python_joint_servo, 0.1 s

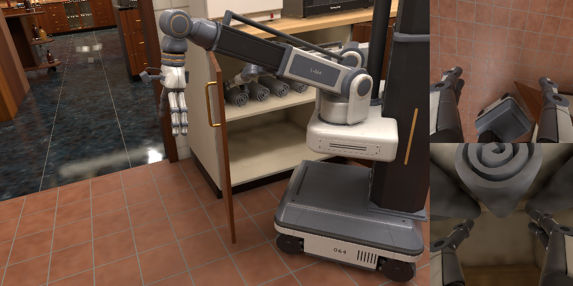R joints -2 82 14 -55 -50 -18, 627 -304 606, 60 -61 -52, 71 70 0, 95, tips 0 -57 145, 12 56 147, -12 55 147. L joints 50 115 192 0 -103 90, 438 635 814, 14 16 -98, 77 -64 0, 126, tips 0 75 145, 12 -74 147, -12 -74 147. Torso joints 284. Camera -29 1296 1142, 41 -79 -45, -91 -41 -9
right.servo_j([-0.030, 1.432, 0.014, -0.959, -0.864, -0.308])
right.gripper.move(0.095)
right.move_thumb(0.000, -0.057, 0.145)
right.move_index(0.012, 0.056, 0.147)
right.move_middle(-0.012, 0.055, 0.147)
left.servo_j([0.877, 2.009, 0.192, 0.004, -1.799, 1.569])
left.gripper.move(0.126)
left.move_thumb(0.000, 0.075, 0.145)
left.move_index(0.012, -0.074, 0.147)
left.move_middle(-0.012, -0.074, 0.147)
torso.move(0.284)

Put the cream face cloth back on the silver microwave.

right.servo_j([-0.033, 1.418, 0.016, -0.969, -0.859, -0.292])
right.move_index(0.012, 0.055, 0.147)
